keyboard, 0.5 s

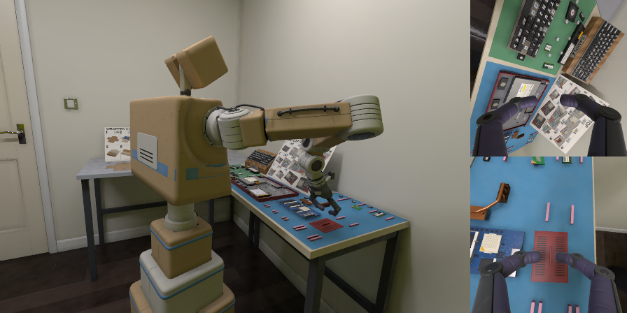R 363 349 766, 43 87 24, 49 0 -87, 20, tips 0 -19 130, 0 18 131. L -24 187 1328, 58 77 27, 39 -56 73, 32, tips 0 25 130, 0 -24 130. Base. Camera 400, 1 19 98, 100 -4 0

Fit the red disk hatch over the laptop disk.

R> f9 q1
